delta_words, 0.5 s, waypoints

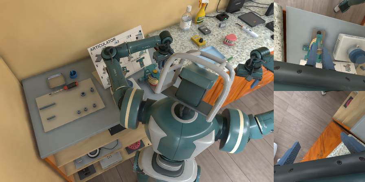R 556 831 673, 0 100 0, -97 0 25, 110. L 154 880 845, 0 100 -1, -88 0 -47, 15. Base. Camera 1119, 0 80 60, 100 -1 0

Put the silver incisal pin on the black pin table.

R right 0 L left 1 down 44 away 1 close 15 B500500500
